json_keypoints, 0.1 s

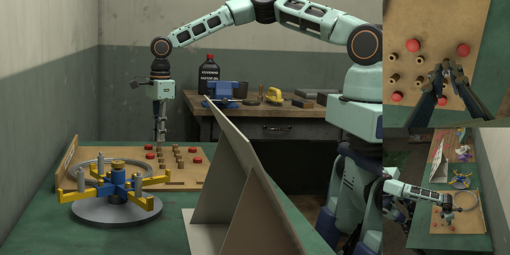R 574 -283 916, 0 0 -100, 38 -92 0, 14. Base. Camera 640 1147 1249, -12 -97 -21, -99 11 4
{"arm": {"points": [574.0, -283.3, 1035.6, 567.2, -267.5, 915.7, 580.0, -298.5, 915.5]}, "base": [0.0, 0.0, 0.000]}

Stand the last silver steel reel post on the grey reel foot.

{"arm": {"points": [573.8, -283.1, 1039.6, 568.4, -270.5, 919.6, 578.8, -295.6, 919.6]}, "base": [-0.1, -0.1, 0.000]}
